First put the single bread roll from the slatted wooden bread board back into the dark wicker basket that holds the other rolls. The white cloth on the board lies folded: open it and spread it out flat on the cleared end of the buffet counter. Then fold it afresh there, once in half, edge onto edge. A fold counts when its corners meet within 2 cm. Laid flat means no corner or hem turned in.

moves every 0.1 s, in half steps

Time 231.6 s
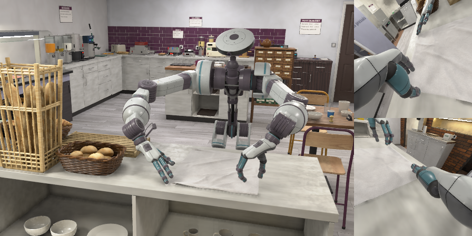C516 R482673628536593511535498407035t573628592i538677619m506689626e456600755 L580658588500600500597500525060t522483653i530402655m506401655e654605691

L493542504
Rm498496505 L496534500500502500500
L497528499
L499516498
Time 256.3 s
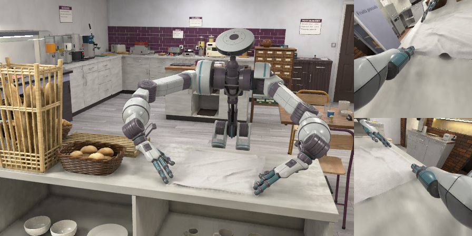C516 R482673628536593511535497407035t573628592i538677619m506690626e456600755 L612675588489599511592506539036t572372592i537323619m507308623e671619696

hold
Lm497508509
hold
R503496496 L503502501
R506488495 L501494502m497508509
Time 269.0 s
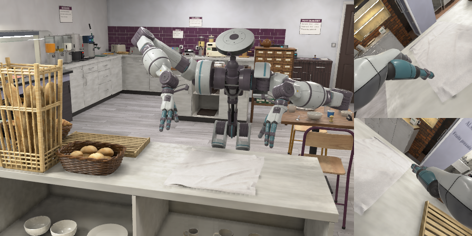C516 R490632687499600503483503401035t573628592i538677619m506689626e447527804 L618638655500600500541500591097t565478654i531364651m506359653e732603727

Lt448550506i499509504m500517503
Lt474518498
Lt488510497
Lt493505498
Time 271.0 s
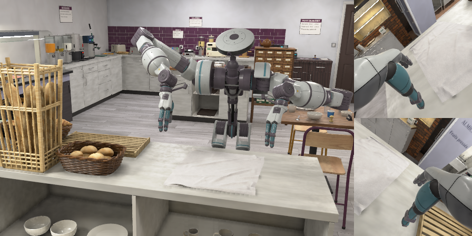C516 R487631688500600502480502402119t521487652i530627654m506630655e446527808 L618638655500600500541500591119t521514652i530370654m506369654e732603727

R475486513497506499500
R473482514497506499500
R471482517497508499500
R467482519497510499500
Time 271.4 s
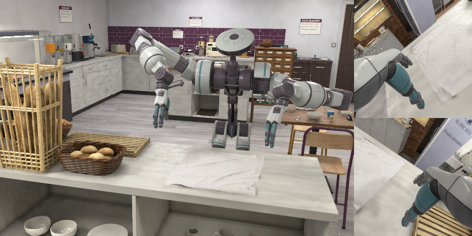C516 R481627692501600499475500403119t521487652i530627654m506630655e443529815 L618638655500600500541500591119t521514652i530370654m506369654e732603727

R466482522497510499500e492500538
R464482523497510499500e494500541
R465480524497512499500e491504545
R464482527496512497500e488512547
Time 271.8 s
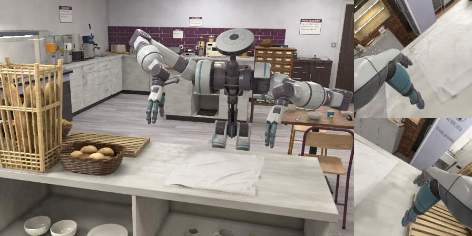C516 R473623697502600496467497406119t521487652i530627654m506630655e441530824 L618638655500600500541500591119t521514652i530370654m506370654e732604727

R465480529495512496500e488512551
R466484531497512495500
R466484531497512495500
R468484530495512496500
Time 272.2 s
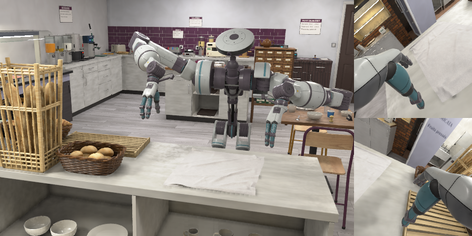C516 R466619703506600493458496409119t521487652i530627654m506630655e438534836 L618638655499600500541500591119t521514652i530370654m506369654e732604727

R471486531495512496500e488526551
R473488532495512494500e490528550
R476492532496512493500
R478496531496512493500
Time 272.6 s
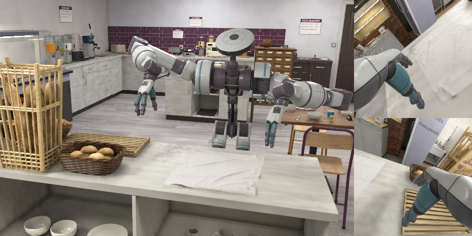C516 R461617710510599488450495414119t521487652i530627654m506630655e435542847 L618638655499600500541500591119t521514652i530370654m506370654e732604727

R479500529496510493500
R481506528498510492500 L500500500
R482510527498510492500
R484514526499508494500e485560532
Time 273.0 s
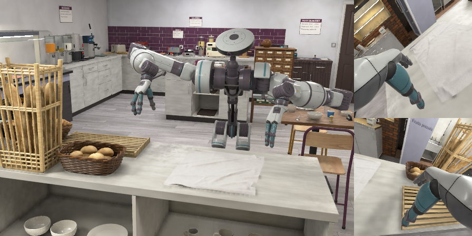C516 R457617715514598485444495417119t521487652i530627654m506630655e432552856 L618638655499600500541500591119t521514652i530370654m506370654e732604727

R485520523499508494500e484570526
R488528520501508493500e486568521
R493532517502506495500e488566515
R499534512504504494500e488568506
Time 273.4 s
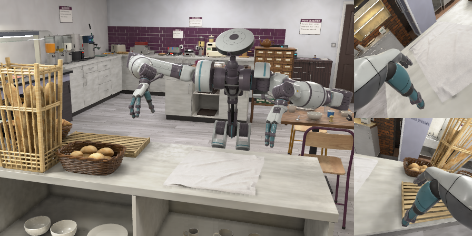C516 R455623720518597483440498420119t521487652i530627654m506630655e429567862 L618638655500600500541500591119t521514652i530370654m506370654e732604727

R505536509504502494500e489572497
R511538503504502495500e487578493
R517536498503500496500e490574485
R521536494504498495500e490574480
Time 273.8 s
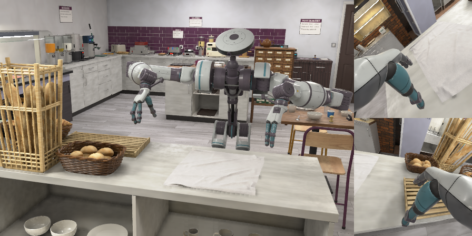C516 R457630721522596485439502421119t521487652i530627654m506630655e426582861 L618638655500600500541500591119t521514652i530370654m506370654e732604727

R529534490504496495500e491574473
R534532487504496498500e493568465
R540528482504494498500e495564460
R547524478504492498500e497564450
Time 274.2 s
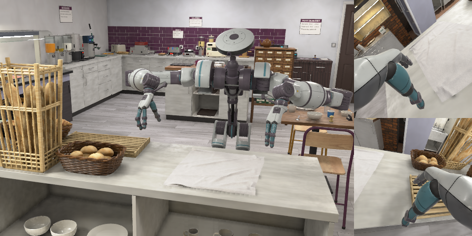C516 R466638717526596489442506419119t521487652i530627654m506630655e425597854 L618638655500600500541500591119t521514652i530370654m506370654e732603727

R550520475503492501500e498556447
R553520475503490501500e500550446
R554514475503490501500e502544443
R554510475504490503500e503538440
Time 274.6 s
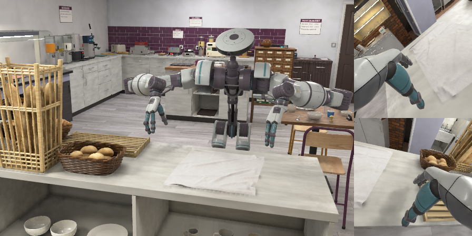C516 R477641712525596493447508415119t521487652i530627654m506630655e425608842 L618638655500600500541500591119t521514652i530370654m506370654e732604727

R556506474502490504500e504530437
R557506475503488505500e504524437
R557502475503488505500e506520436
R555496476501488506500e508514437
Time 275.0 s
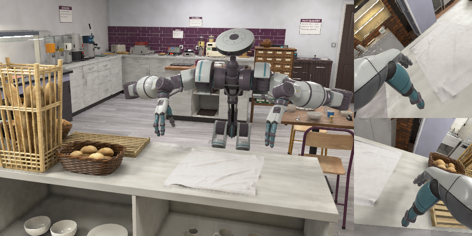C516 R488642707522597497454507411119t521487652i530627654m506630655e426613829 L618638655500600500541500591119t521514652i530370654m506370654e732604727

R553496477501488506500e510512436
R552494478501490506500e509506439
R551494481502490508500e508504442
R549492482500490509500e511500443
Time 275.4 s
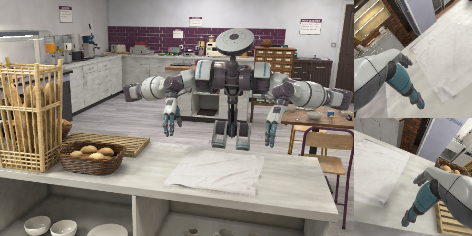C516 R498641703518598499460506408119t521487652i530627654m506630655e428615816 L618638655500600500541500591119t521514652i530370654m506370654e732603727

R545492484500490509500e510496445
R542490485500490509500e510494450
R541490488500490509500e511492452
R537488488499492507500e511490456
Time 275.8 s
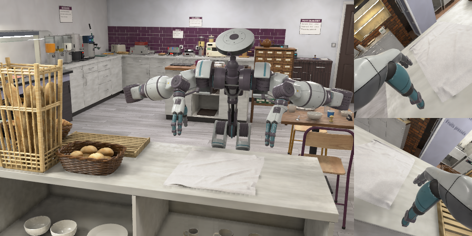C516 R508639699510600500468503405119t521487652i530627654m506630655e430614804 L618638655500600500541500591119t521514652i530370654m506370654e732603727

R533492490499494507500e511492461
R529490492499494507500e510490463
R528492493499494507500e510488466
R524494494501494506500e508490471
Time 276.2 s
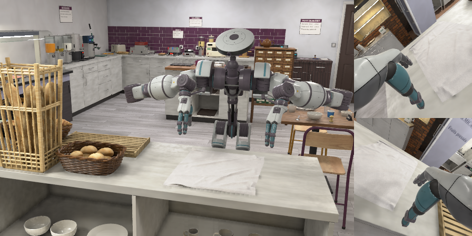C516 R513638698505600500471502404119t521487652i530627654m506630655e432612796 L618638655500600500541500591119t521514652i530370654m506370654e732604727

R520492494501494506500e509490473
R518494495500496504500e507492478
R514494497500498504500e506494481
R510494497499498503500e503492489
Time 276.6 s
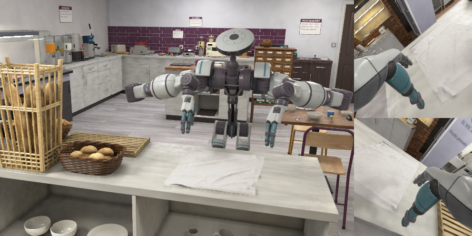C516 R517636697501600500474501403119t521487652i530627654m506630655e434610791 L618638655500600500541500591119t521514652i530370654m506370654e732603727

R508498498499498503500
hold
hold
R500500500
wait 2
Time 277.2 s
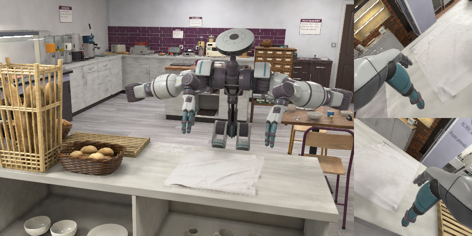C516 R518636696500600500475500403119t521487652i530627654m506630655e435609790 L618638655500600500541500591119t521514652i530370654m506370654e732603727

R508514498t500503501i500498500m500497500 L492514511500498500500t500495501i500506501m500503500
R514532497502500499500t500506501i500494500m500494500 L483530524502494499500t500492501i500509501m500507500
R522552495504502500500t500509501i500492500m500491500 L474548538502490499500t500489501i500511500m500510500e492510493
R526564494t500510501i500493499m500489500 L469556545502488499500t500488501i500510500m500511500e486516489
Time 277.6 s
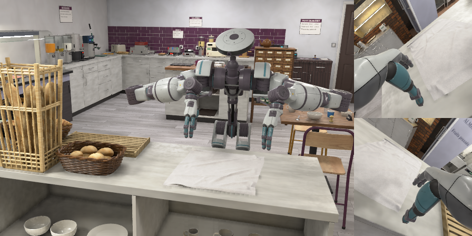C516 R522644696500600502474502404106t521494653i530619655m506623655e436612788 L614645661500600501536499593106t521506653i530382654m506378654e731605727

R530568493502502499500t500511500i500492499m500489500 L466558549504488498500i500510500m500511500e481522485
R527564495502504499500t500511500i500491500m500489500 L467556546504490498500i500510500m500511500
R521550498t500510500i500490500m500489500 L475542535502492499500i500511500m499511500
R515532499502502499500t500510500i500490500m500489500 L483530524502494499500t500500498i500511500m499511500
